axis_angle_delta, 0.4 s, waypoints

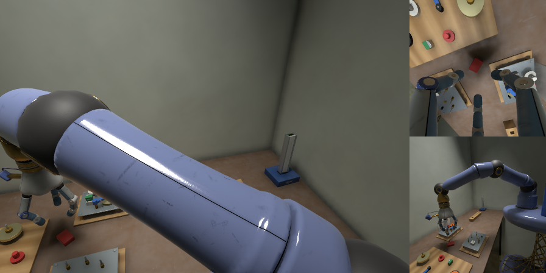R 415 512 110, 0 -1 -100, 80 -61 0, 58, tips 0 -37 147, 32 18 147, -32 19 147. Base. Camera -32 152 586, 87 -7 -50, -7 -100 2

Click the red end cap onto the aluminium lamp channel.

position: 0.0 -0.1 -9.6; rotation: 0.62 -0.12 -0.77 1.0; gripper: 5.7; thumb: 0.0 0.0 0.0; index: 0.0 0.0 0.0; middle: 0.0 0.0 0.0
base: 0.0 0.0 0.0
